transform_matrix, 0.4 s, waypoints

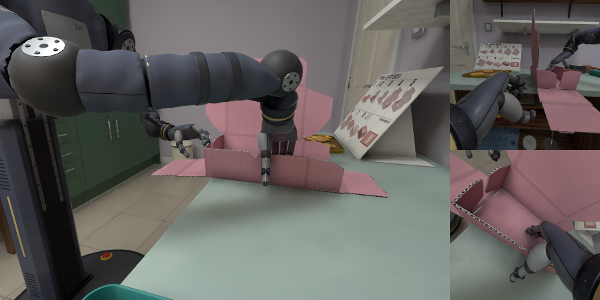R 618 -29 825, 1 -13 -99, 3 99 -13, 96, tips 15 -12 123, 21 104 125, 4 106 125, -13 107 122, -28 105 102. L 375 161 815, 61 -58 -54, -78 -31 -54, 52, tips 15 -13 125, 21 -81 125, 4 -80 125, -12 -80 122, -28 -83 109. Base. Camera 633 -507 1011, -22 94 -27, 97 24 1
right matrix: -0.999 0.035 0.008 0.618 0.034 0.991 -0.133 -0.029 -0.012 -0.133 -0.991 0.825; gripper: 0.096; thumb: 0.015 -0.012 0.123; index: 0.021 0.104 0.125; middle: 0.004 0.106 0.125; ring: -0.013 0.107 0.122; little: -0.028 0.105 0.102
left matrix: -0.145 -0.780 0.609 0.375 -0.752 -0.313 -0.580 0.161 0.643 -0.542 -0.541 0.815; gripper: 0.052; thumb: 0.015 -0.013 0.125; index: 0.021 -0.081 0.125; middle: 0.004 -0.080 0.125; ring: -0.012 -0.080 0.122; little: -0.028 -0.083 0.109
base: 0.000 0.000 0.000

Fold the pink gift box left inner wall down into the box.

right matrix: -0.999 0.036 -0.007 0.618 0.037 0.984 -0.175 -0.029 0.001 -0.175 -0.985 0.812; index: 0.021 0.106 0.124; middle: 0.001 0.117 0.124; ring: -0.012 0.107 0.122
left matrix: -0.190 -0.671 0.717 0.364 -0.865 -0.230 -0.445 0.169 0.464 -0.705 -0.537 0.790; thumb: 0.015 -0.013 0.124; ring: -0.012 -0.081 0.122; little: -0.028 -0.082 0.109
